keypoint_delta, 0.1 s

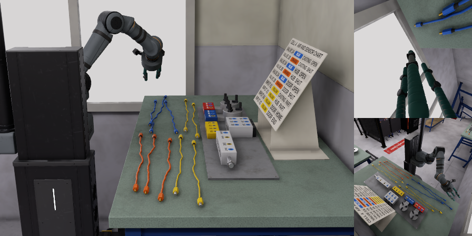R -136 447 2221, -9 60 80, 24 79 -57, 52. Base. Camera 1444, 0 29 96, 100 1 0

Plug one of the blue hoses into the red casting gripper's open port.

R518532502523482508506490513 B500500500
